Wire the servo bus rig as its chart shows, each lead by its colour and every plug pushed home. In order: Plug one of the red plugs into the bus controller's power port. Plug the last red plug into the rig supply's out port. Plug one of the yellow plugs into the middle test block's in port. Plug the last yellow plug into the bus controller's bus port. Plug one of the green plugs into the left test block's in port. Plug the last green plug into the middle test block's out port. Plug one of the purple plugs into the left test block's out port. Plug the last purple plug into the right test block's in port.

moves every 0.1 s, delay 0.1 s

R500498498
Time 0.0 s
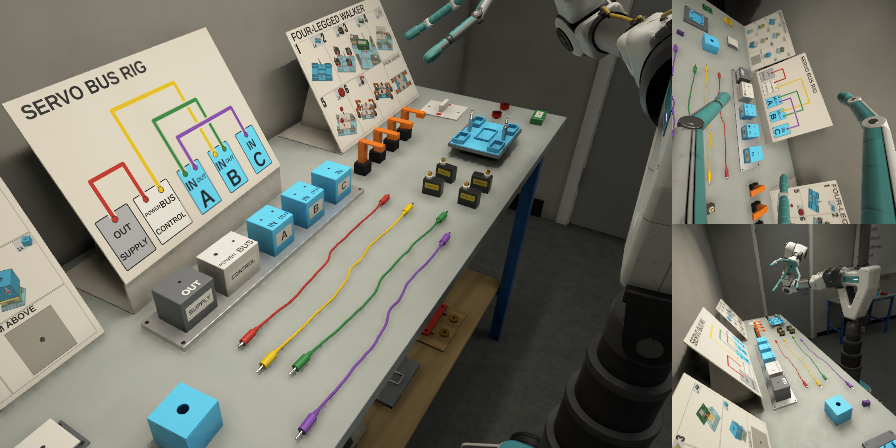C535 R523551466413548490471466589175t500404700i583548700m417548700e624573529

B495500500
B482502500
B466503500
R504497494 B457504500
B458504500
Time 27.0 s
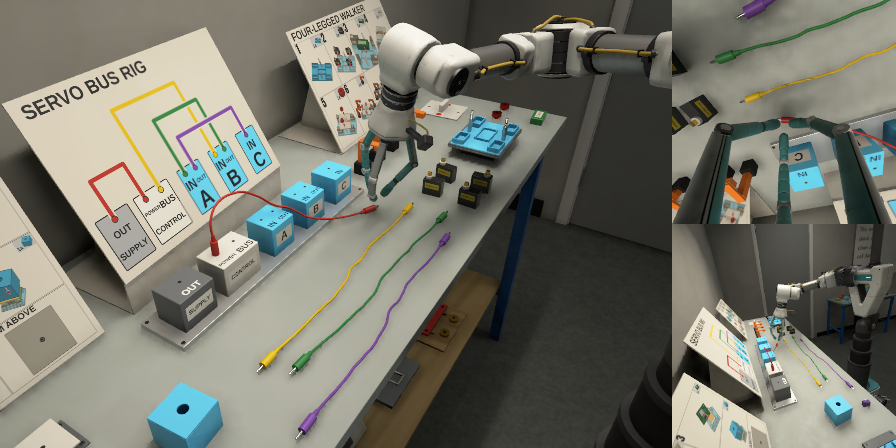C535 R516639475488598515401490487013t500488700i511507699m487507700e605579510

R493509497500504500500t500500501i500500501m501500500
R494509497t500512496i486492495m513493495
R495509498501503500500t500501500i500500501m500500501
R497509498t500505498i494497498m506496498
R499509498t500496502i503502502m497502502
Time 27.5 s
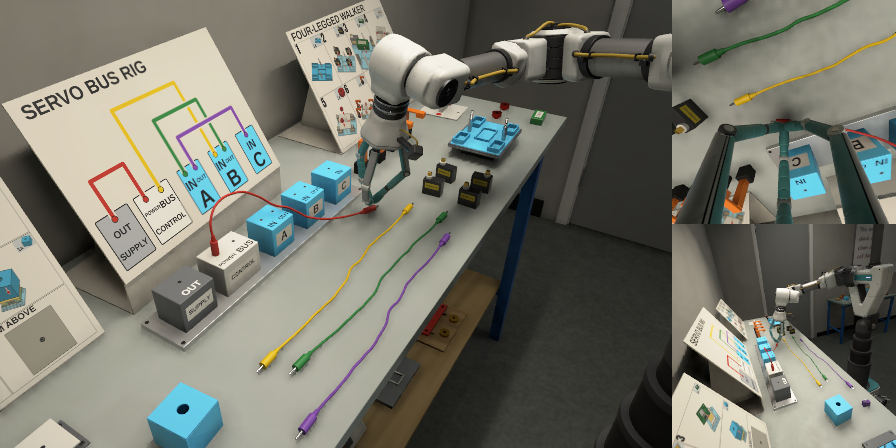C535 R513643475489598516401490492001t500493698i506503698m494504698e602581508

R500510498500500500500
R500509499i503502501
R500507499
R500505499m499500500
hold
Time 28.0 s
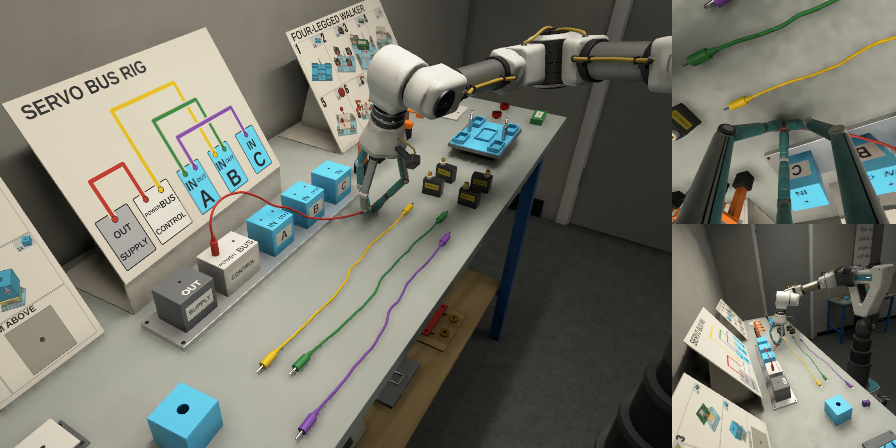C535 R513647475489598516401490493007t500490700i508505699m492505699e602583508

hold
R503501497
R505501496
R509500494m501500501e505498503
R512500492
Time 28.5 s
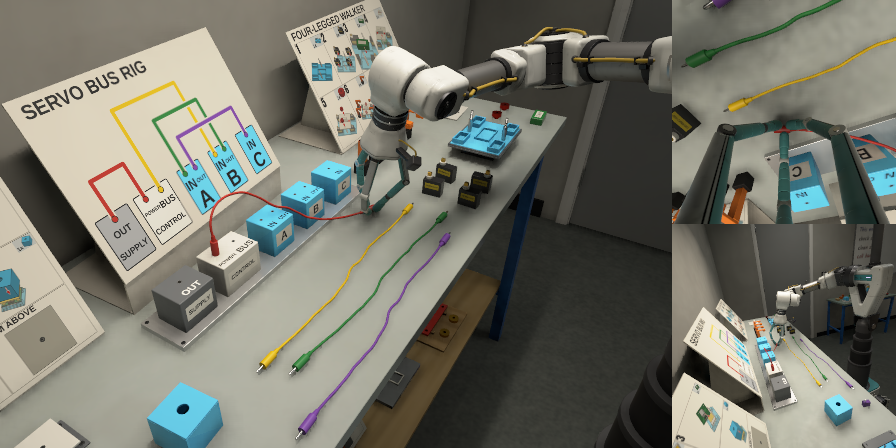C535 R513647475489598516401490493009t500490700i509505699m490507700e602584508

R514501490m503497500
R515501490m504496499
R513501491m505495499
R511501493
R508501495m505494498
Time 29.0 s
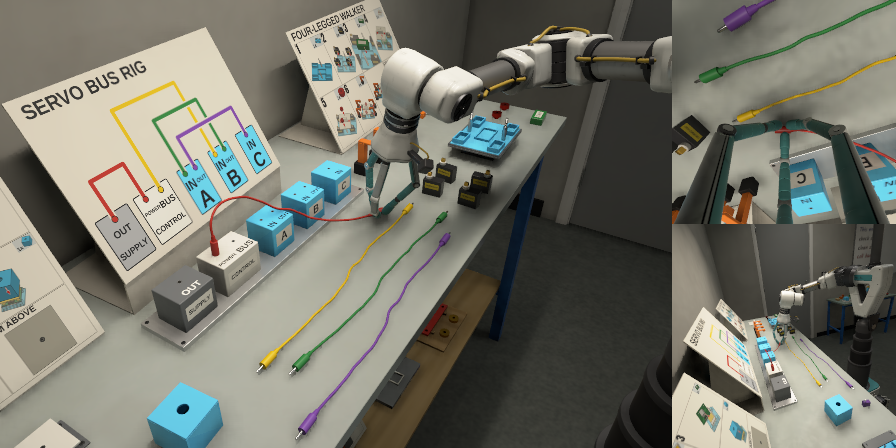C535 R518647472488598516401490493009t500490700i509505699m490507700e605583509

R505500496
R503495498
R502489498m503496499
R501484499
R500481499m500501500
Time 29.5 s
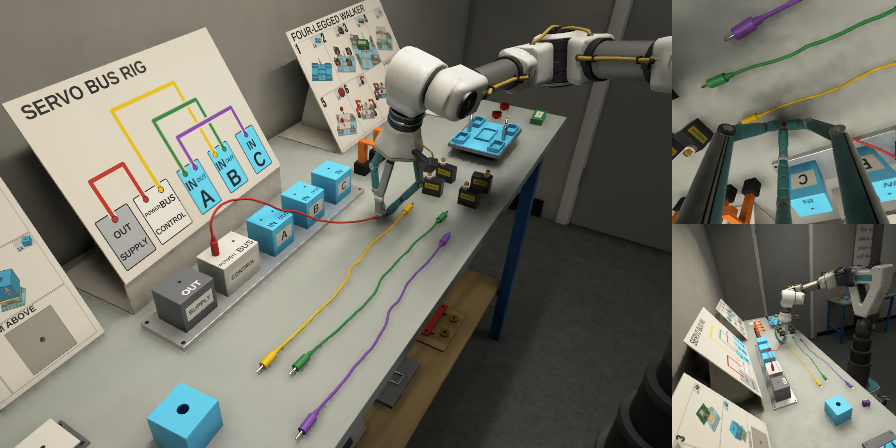C535 R519645471489598516401490493005t500490700i509505699m494502699e605583509

R500485498m498503501
Rm497503501
hold
hold
hold
R498488498501499497500t500495500i505503500m495503500
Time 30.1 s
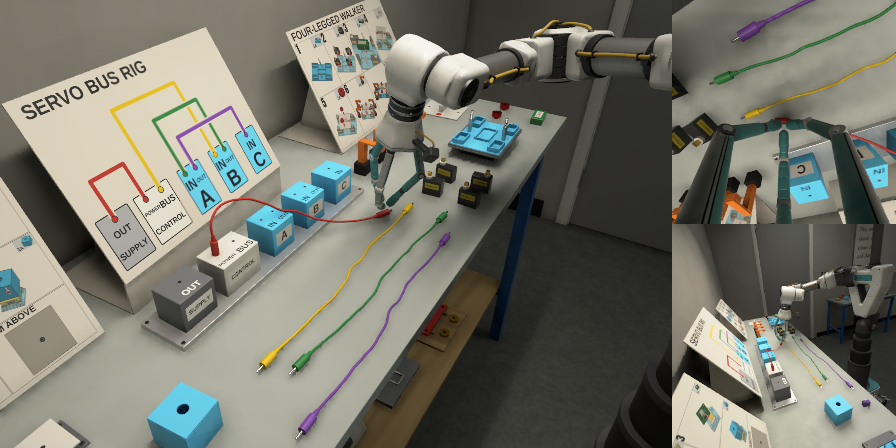C535 R519641471489598516401490493007t500490700i509505699m492505699e605581510

R494478497502498493500t500489500i510506500m490506500e480478496
R488471495504495485500e461460489
R484471494505492478500t500494500e446448480
R481475492505491472500e437444469
R480481492505490470500e436447460
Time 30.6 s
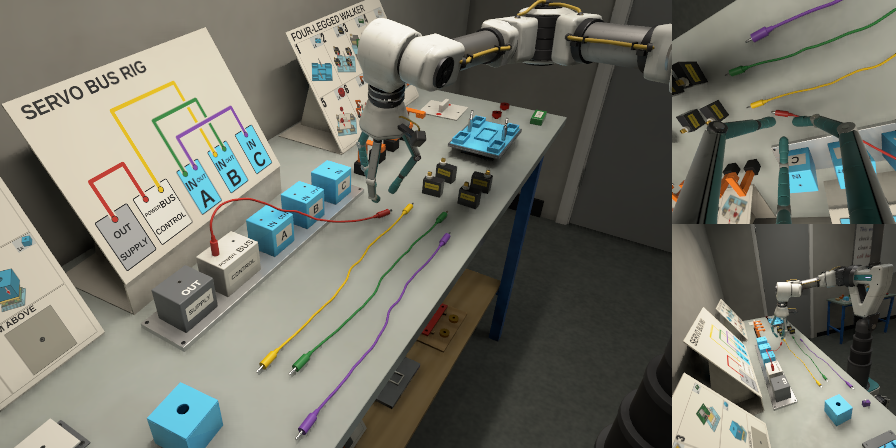C535 R517634470505598520401508486030t500479700i519511699m482510700e594571507

R481486493504490469500e439453453
R482492494503490469500e440462445
R484498495502491469500e443473439
R485505496501492469500e445486432
R489515497500493471500e452502432
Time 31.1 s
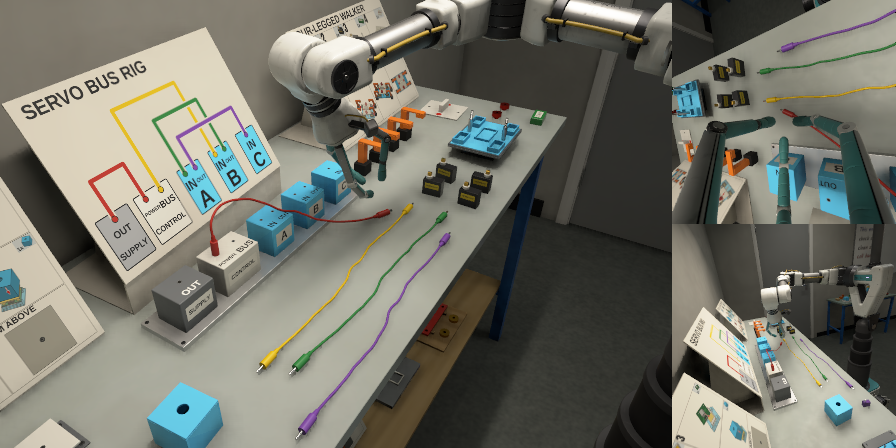C535 R513630468544586527417550475030t500478700i519511699m482510700e568553487

R494524499499494475500e460511436
R499524501499496484500e474513456
R503519502e487506476
R505511502
R504505501
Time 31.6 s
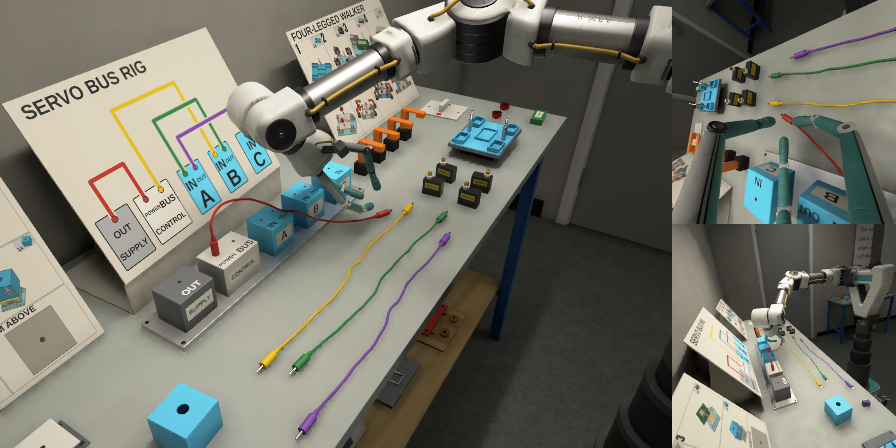C535 R513638468564572529436570469030t500478700i519511699m482510700e554555466

hold
hold
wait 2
R502501498501496499500
R504504498502492498500e498499495
R507507497503486497500e497493493
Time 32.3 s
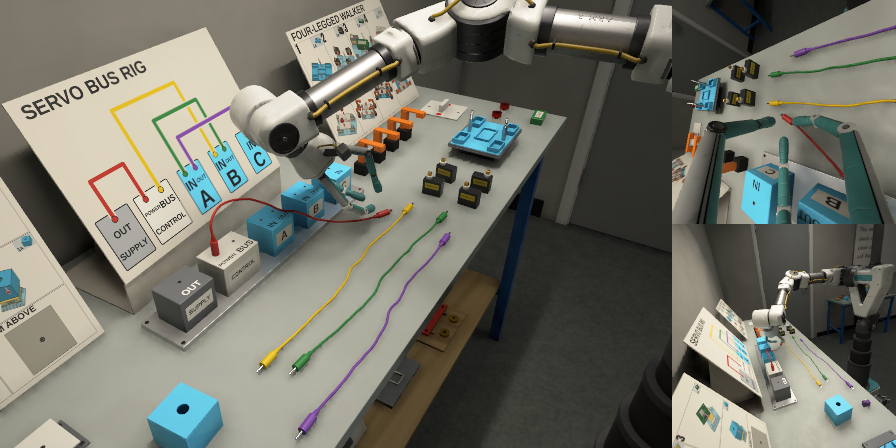C535 R513639469563572530436570469030t500478700i519511699m482510700e554554466

R508509498503483496500e498491493
R510510498503480496500
R510512497503479495500
R509515497503481495500m502506500
R507514498503485496500
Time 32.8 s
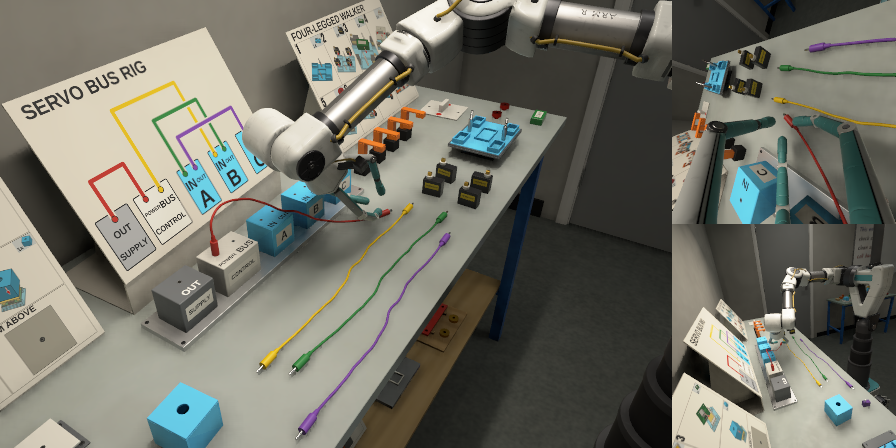C535 R517642470557568546447574458030t500478700i519511699m482509699e553551465

R505511498502491498500
R503510499m499500500
R501509499
R501509499
R501507499
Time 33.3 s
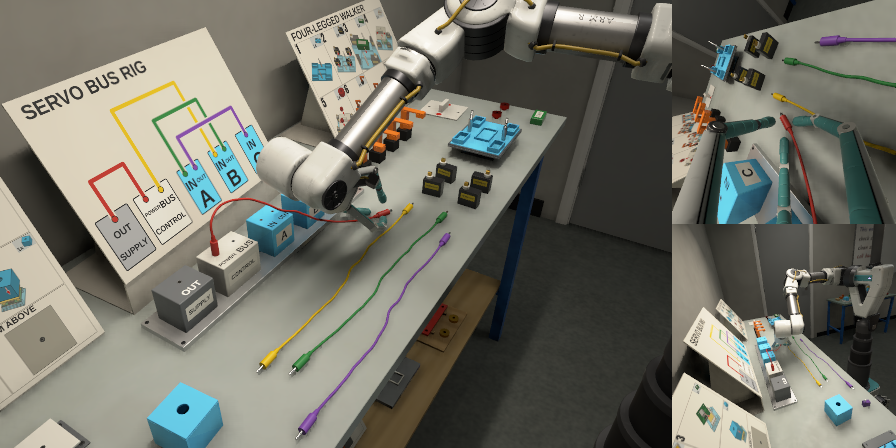C535 R518648471553564556456577453031t500478700i519511699m481511699e553553464

R501506499
Rm500503501
Ri501505502
R502503500m500506502
Ri501507502m500507502
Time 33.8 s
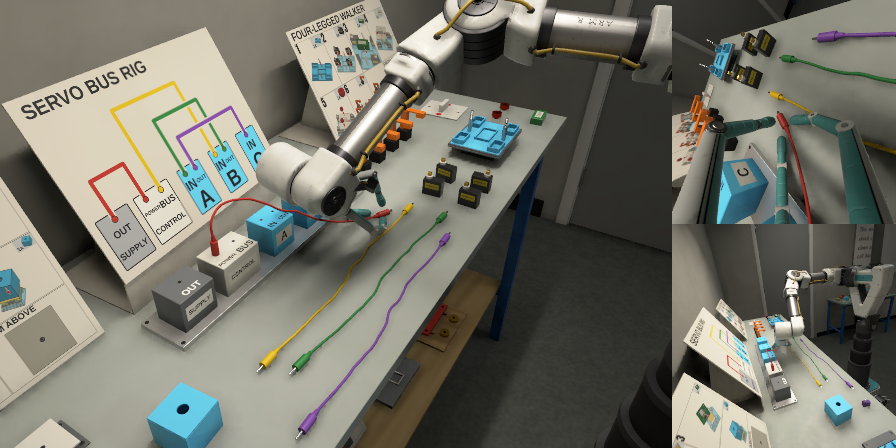C535 R518649470553564556456577454027t500478700i518506698m482506698e552554464

Ri501508502m500508502
Ri501509502m499509502
Rt500486500i479492493m521492493
hold
Ri485493494m515493494
Ri488498495m512497495
Ri486499495m513498495
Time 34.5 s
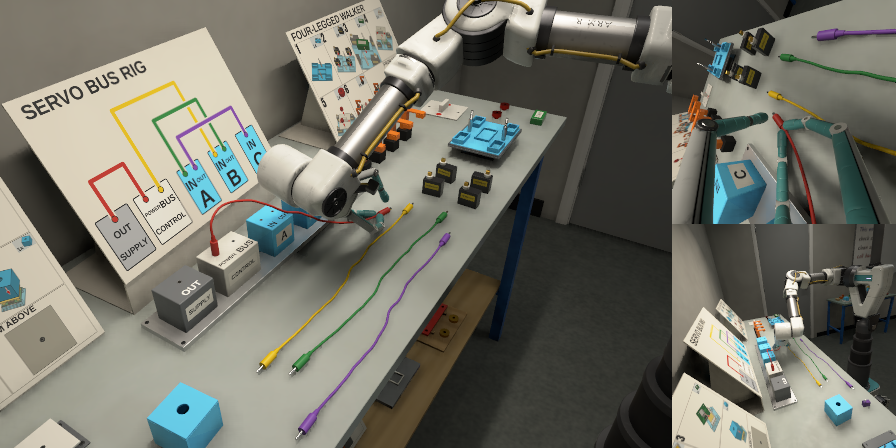C535 R518650471553564556456577453021t500465700i508500695m493501695e553555464

Ri485498495m515498495
hold
hold
hold
hold
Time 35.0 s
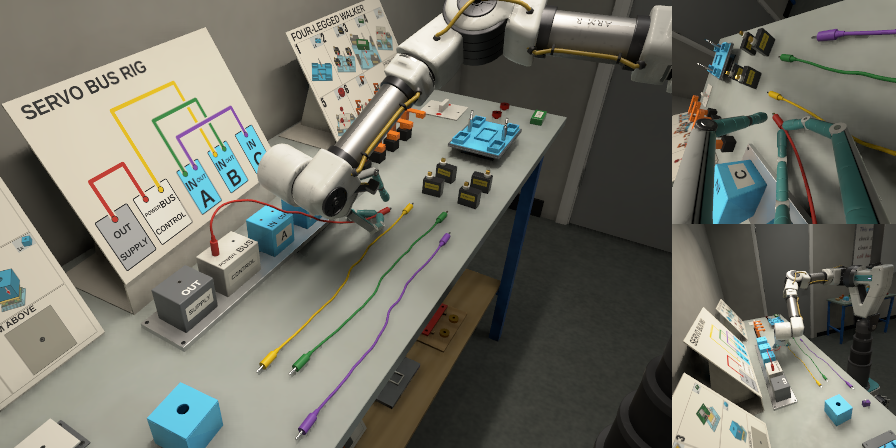C535 R518650471553564556456577453020t500464700i507500695m493500695e553555464

R499487497
R497473493500500501500e500482497
R490459482501501509500
R484452471501502518500
R479453463501504528500
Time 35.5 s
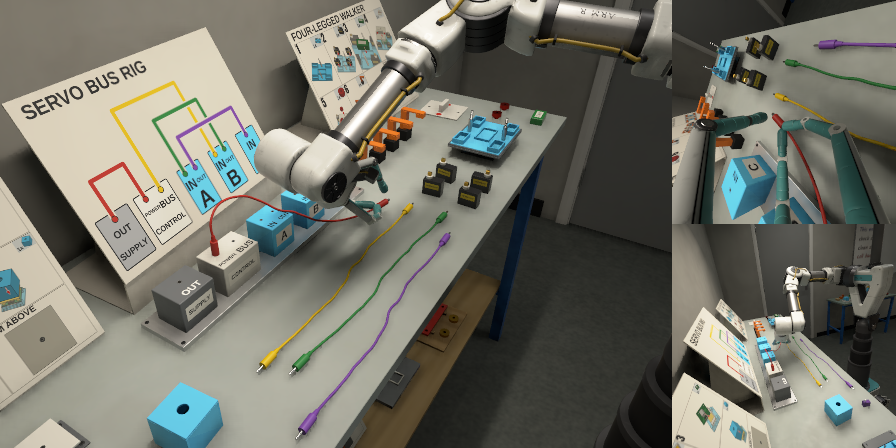C535 R516642468550566556452575454018t500464700i506500695m495500695e553550464

R476458459500505533500
R473464456498507535500
R468467452496508536500e510466500
R464471449494508535500
R461473446493508534500
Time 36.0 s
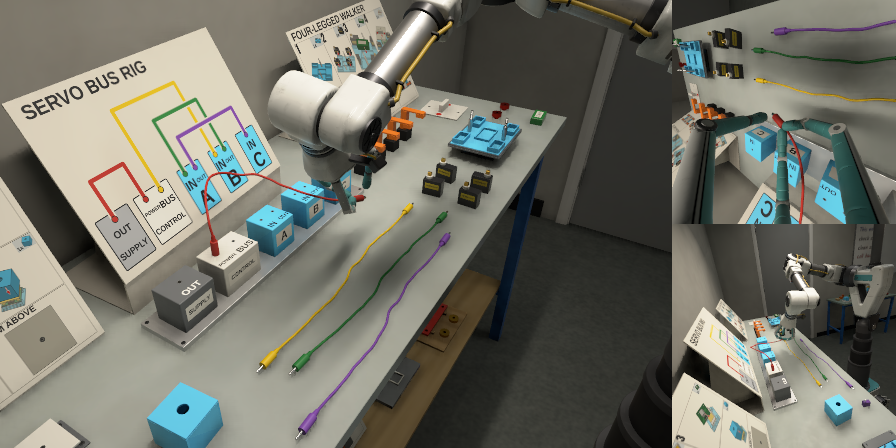C535 R502628451519583552420544459019t500464700i506500695m494500695e557533465

R459477445492508533500
R457479446490509532500
R455481448489509531500e498494490
R454482451487508531500e496497490
R452485452486508531500e496502493
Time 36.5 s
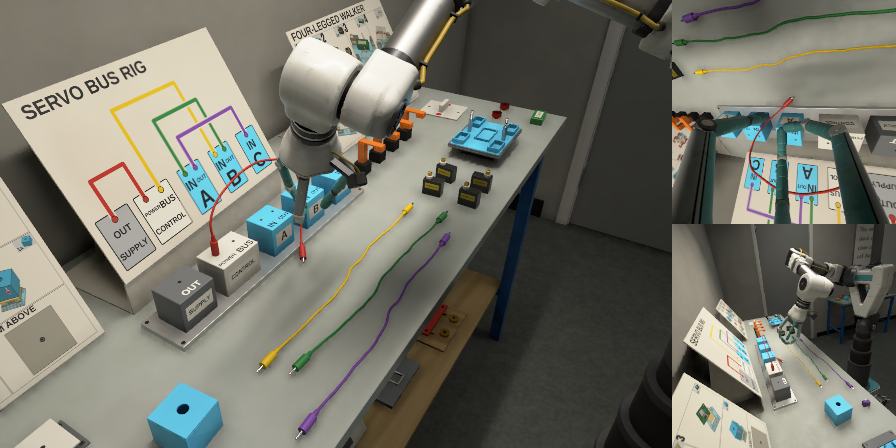C535 R481619429485590541405499467016t500464700i504502695m497498694e557527461

R450488453483508531500e494509495
R450492457481508531500
R450495461479508531500
R453499467478508530500
R455503474477507528500
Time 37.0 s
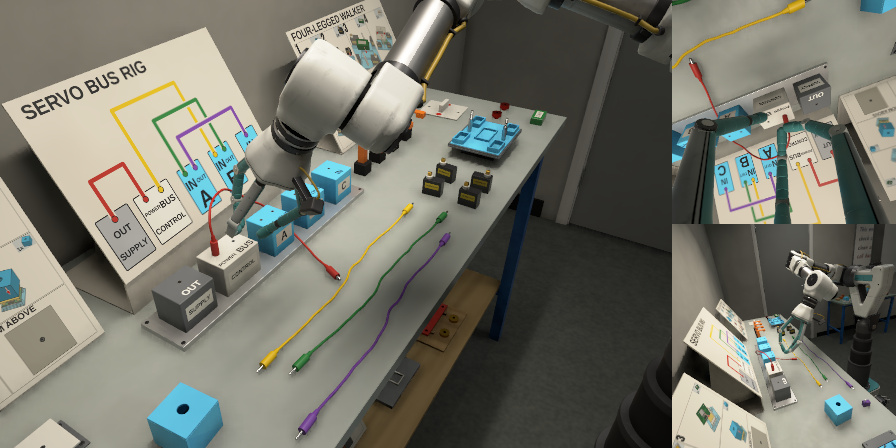C535 R460614412455585526411458482016t500464700i504502695m497498694e555530459

R456511482479505524500e497539514
R458518490482503519500
R468520497489502512500
R479518501494501507500
R490512501
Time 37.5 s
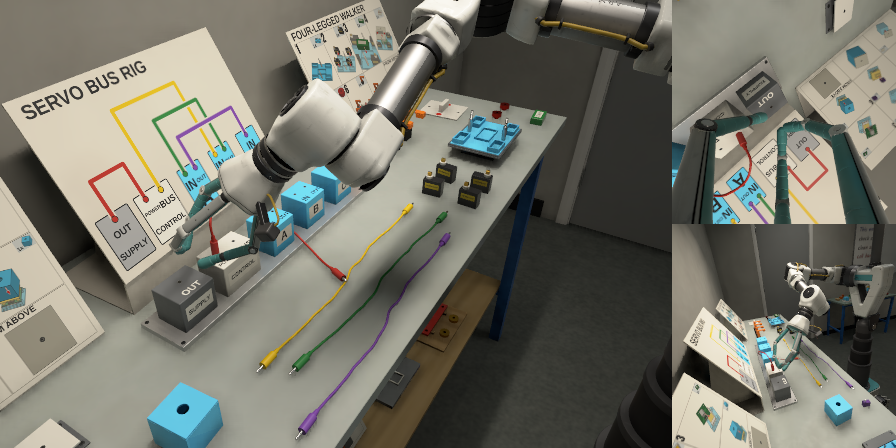C535 R440618404431572509428431505016t500464700i504502695m497498694e553544463

hold
hold
hold
hold
Rt500503500i515509505m484513506
R501498499t500509500
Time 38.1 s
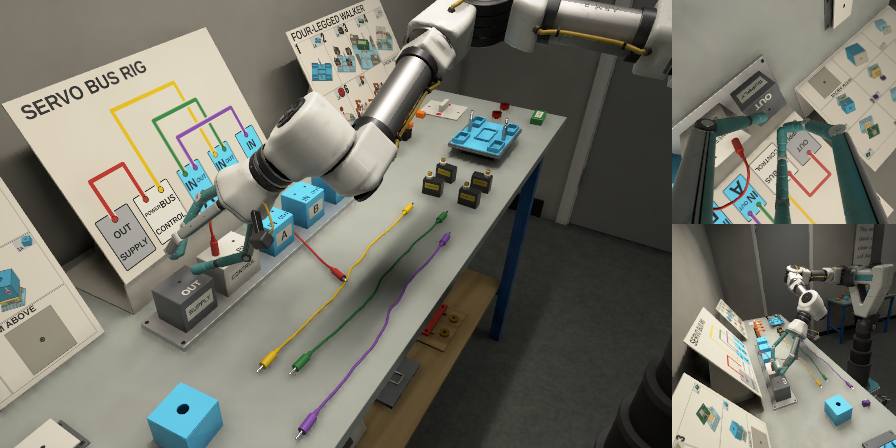C535 R438620405430570508430429506016t500464700i504502695m497498694e553548463

R505494499t500512500
R509489498t500502499i501500500m499501500
R516482497t500507497i486492495m514492495
R522477496500500499500t500501500i500500499m500500499
R533475496497501497500t500510499i494497498m506496498e513479517
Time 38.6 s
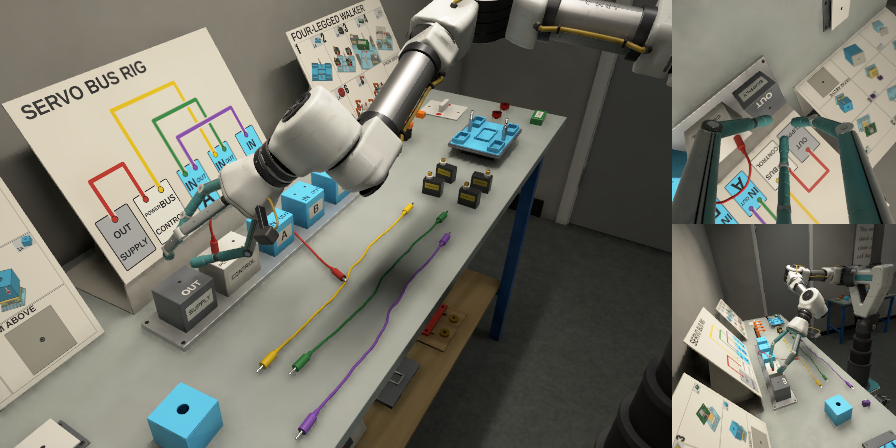C535 R440617405429570508430429506025t500474698i513508698m486508698e554546465

R541477496493502494500t500501502i509505503m491505503e515479521
R541481501486504488500e519481526
R536487508480506482500i507504502
R529491515477508477500
R526497518476509475500
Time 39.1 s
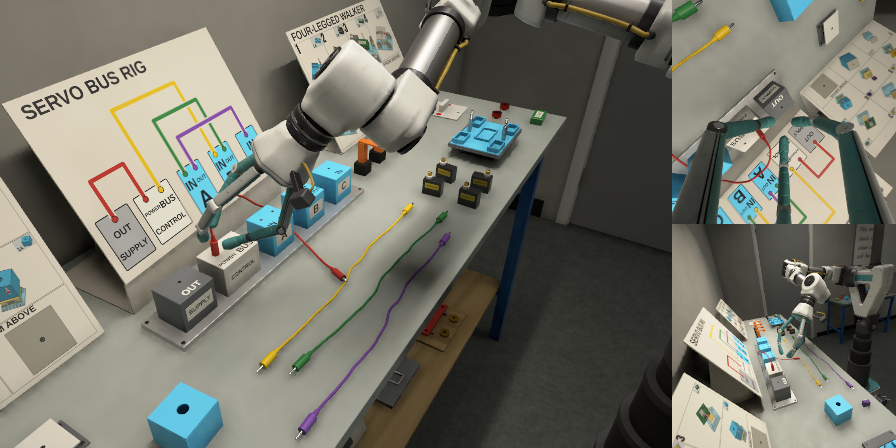C535 R454609405437578501423438517029t500478700i518510699m482510700e560538473

R525500520477510474500
R524501522478510473500
R524503523479511472500
R524505524480511471500
R524508525482511470500e500514504
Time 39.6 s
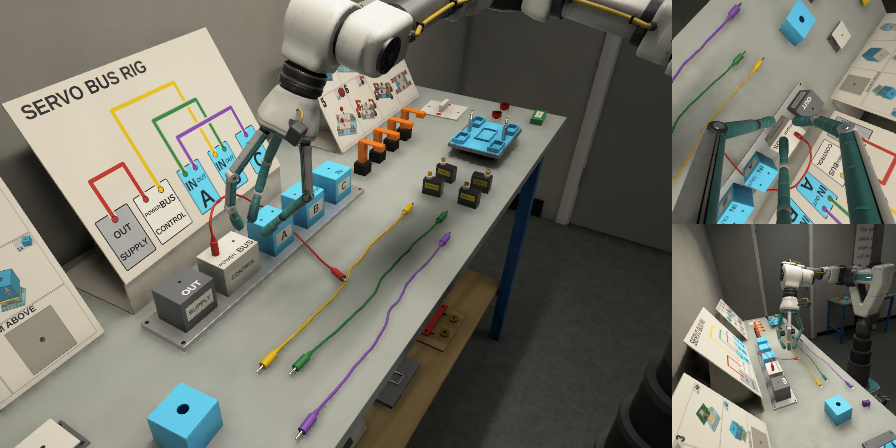C535 R466611413467592480412478543030t500478700i519511699m482510700e566540482

R523509526484511469500e497514499
R522512526486511468500
R520514525487511468500
R519518524489510467500
R518521524491510467500
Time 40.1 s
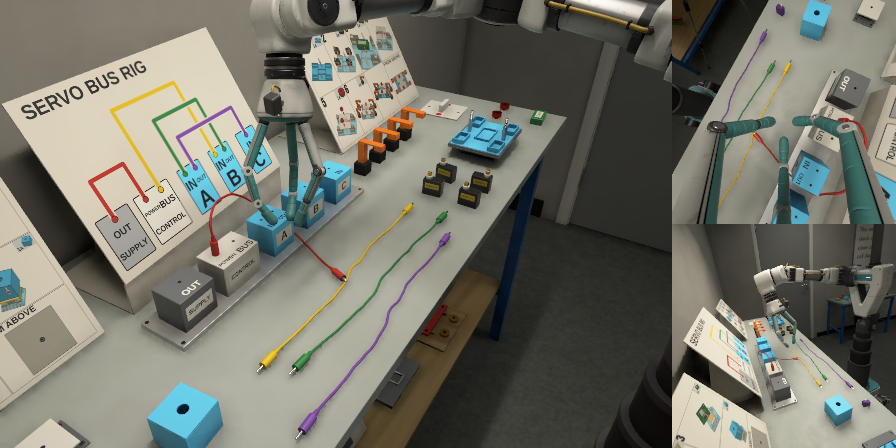C535 R476616422498593463420521556030t500478700i519511699m482510700e565547482

R518527523493509466500
R519534522494508468500
R520540517496506475500
R519543512498504484500
R516537506e496522493
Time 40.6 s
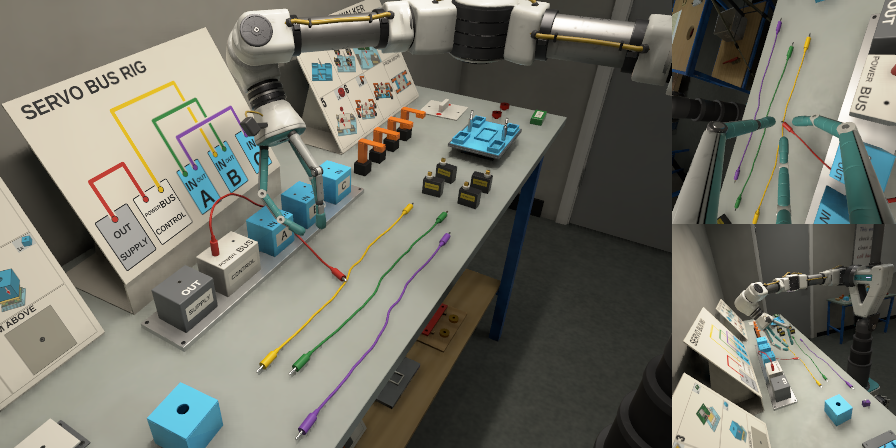C535 R486627431532580449446560560030t500478700i519511699m482510700e555559469

R511528501
R506516498
R503508497
R502502498
hold
